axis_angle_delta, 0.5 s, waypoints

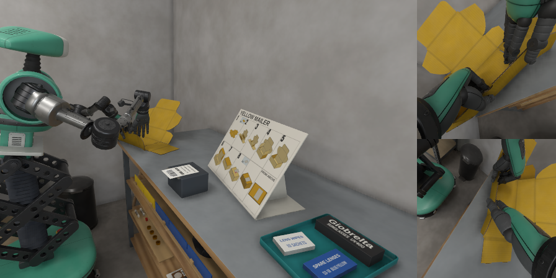R 495 -147 854, -1 -39 -92, 8 92 -39, 29, tips 55 104 74, 26 143 97, 4 154 102, -18 142 101, -40 122 87. L 467 40 819, 0 0 -100, -100 -7 0, 0, tips 20 -35 124, 20 -47 124, 3 -44 121, -12 -43 120, -27 -49 109. Base. Camera 114 -1310 1224, 54 79 -29, 83 -56 4

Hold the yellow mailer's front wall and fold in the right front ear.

right position: -2.9 -1.0 0.0; rotation: 0.05 0.04 -1.00 6.2; gripper: 3.0; thumb: 0.1 0.0 0.0; index: 0.1 0.1 0.0; middle: 0.0 0.0 0.0; ring: 0.0 0.3 -0.5; little: -0.1 0.1 -0.2
left position: 0.2 -0.6 -0.3; rotation: 0.06 0.04 -1.00 1.8; thumb: -0.2 -3.1 -1.5; index: -0.2 2.3 -1.4; middle: 0.2 0.2 -0.2; ring: 0.0 0.0 0.0; little: 0.0 0.0 0.0
base: 0.0 0.0 0.0
